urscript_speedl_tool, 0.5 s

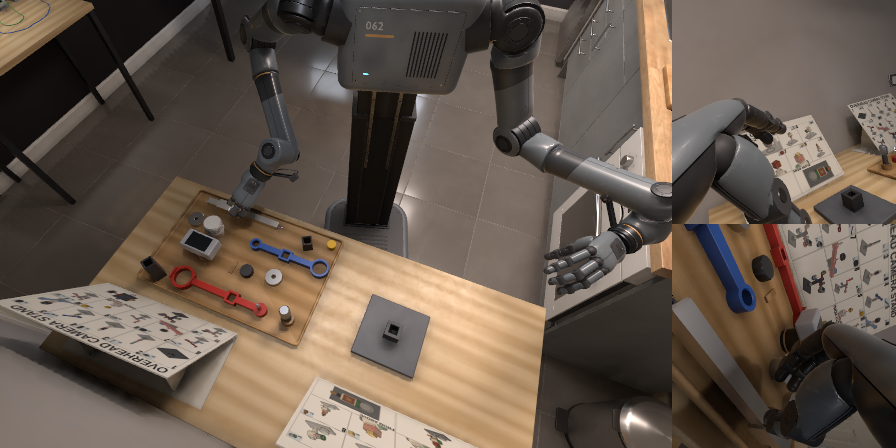R -284 904 597, -52 83 20, -36 0 -93, 30, tips 17 24 123, 26 70 125, 6 70 125, -13 40 67. L 472 697 311, -74 67 -9, 47 61 64, 96, tips 17 13 122, 29 -106 123, 6 -107 125, -18 -107 121. Base. Camera 976, 1 86 51, 100 -1 0

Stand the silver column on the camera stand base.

speedl(in_tool([0.037, 0.002, 0.064, 0.00, 0.00, 0.00]), a=5) # right
rq_move(176) # right
set_thumb([0.000, 0.000, 0.000]) # right
set_index([0.000, 0.000, 0.000]) # right
set_middle([0.000, 0.000, 0.000]) # right
set_ring([0.000, 0.000, 0.000]) # right
speedl(in_tool([0.000, 0.000, 0.000, 0.00, 0.00, 0.00]), a=5) # left
rq_move(0) # left
set_thumb([0.000, 0.000, 0.000]) # left
set_index([0.000, 0.000, 0.000]) # left
set_middle([0.000, 0.000, 0.000]) # left
set_ring([0.000, 0.000, 0.000]) # left
set_base([0.000, 0.000, 0.000])
